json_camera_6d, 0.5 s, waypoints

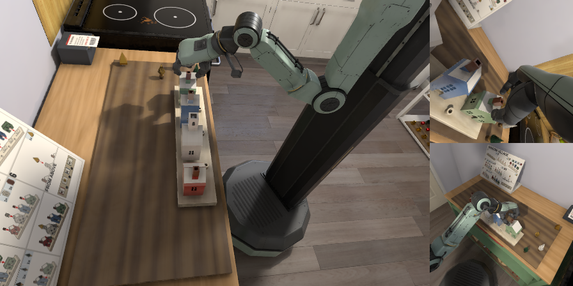R -87 -235 843, -23 21 95, -97 -7 -22, 28, tips 20 24 149, 20 89 150, 8 53 88, -13 48 80. Base. Camera 695, 15 -61 -78
{"arm": {"position": [-0.087, -0.235, 0.843], "rotation": [-0.024, 0.974, -0.224, -0.974, -0.074, -0.216], "gripper": 0.028, "thumb": [0.020, 0.024, 0.149], "index": [0.020, 0.089, 0.150], "middle": [0.008, 0.053, 0.088], "ring": [-0.013, 0.048, 0.080]}, "base": [0.000, 0.000, 0.000]}

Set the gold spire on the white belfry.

{"arm": {"position": [-0.086, -0.246, 0.828], "rotation": [-0.024, 0.974, -0.224, -0.974, -0.074, -0.216], "gripper": 0.028, "thumb": [0.020, 0.024, 0.149], "index": [0.020, 0.089, 0.150], "middle": [0.008, 0.053, 0.090], "ring": [-0.013, 0.048, 0.079]}, "base": [0.000, 0.000, 0.000]}
